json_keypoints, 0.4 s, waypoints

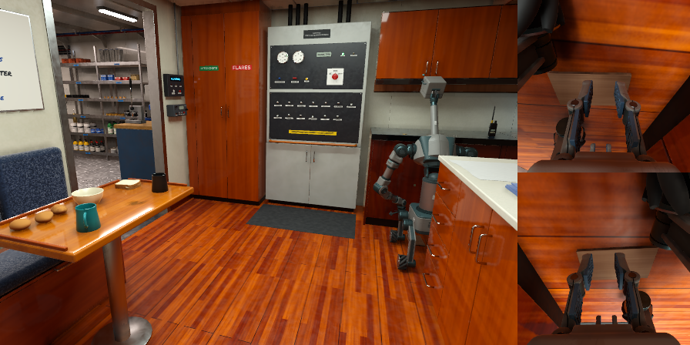R 334 -114 118, 0 18 -98, -100 0 0, 30. L 334 108 117, -1 -18 -98, 100 0 -1, 30. Base. Camera -2497 682 1270, 94 25 -25, 26 -97 0
{"right": {"points": [334.1, -135.7, 236.0, 358.9, -114.4, 117.9, 308.9, -114.6, 118.0]}, "left": {"points": [334.7, 129.7, 235.1, 359.2, 108.4, 116.8, 308.8, 108.5, 117.1]}, "base": [0.0, 0.0, 0.000]}

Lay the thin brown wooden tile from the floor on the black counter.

{"right": {"points": [318.3, -113.3, 185.9, 342.5, -94.6, 67.2, 292.5, -95.3, 67.4]}, "left": {"points": [314.0, 113.4, 183.9, 339.5, 95.2, 65.2, 288.4, 94.9, 65.4]}, "base": [-0.1, 0.0, 0.000]}
